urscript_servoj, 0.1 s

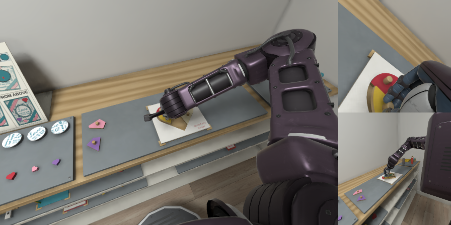R joints 99 46 -124 127 38 -72 106, 459 -154 46, 0 -4 -100, 99 -17 0, 4, tips 12 29 105, 20 46 105, 5 46 106, -8 36 48, -18 35 43. Torso joints 634. Base. Head -22 52. Camera 121 -30 528, 57 -23 -79, -37 -93 0
servoj([1.7201, 0.8034, -2.1674, 2.2131, 0.6644, -1.2621, 1.8527])
rq_move(241)
set_thumb([0.012, 0.029, 0.105])
set_index([0.020, 0.046, 0.105])
set_middle([0.005, 0.046, 0.106])
set_ring([-0.008, 0.036, 0.048])
set_little([-0.018, 0.035, 0.043])
set_torso([0.634])
set_base([0.000, 0.000, 0.0000])
set_head([-0.3827, 0.9078])

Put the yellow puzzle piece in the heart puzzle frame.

servoj([1.7183, 0.7721, -2.1699, 2.2045, 0.6794, -1.3040, 1.8550])
rq_move(255)
set_thumb([0.012, 0.037, 0.102])
set_index([0.019, 0.042, 0.103])
set_middle([0.005, 0.041, 0.104])
set_ring([-0.008, 0.035, 0.048])
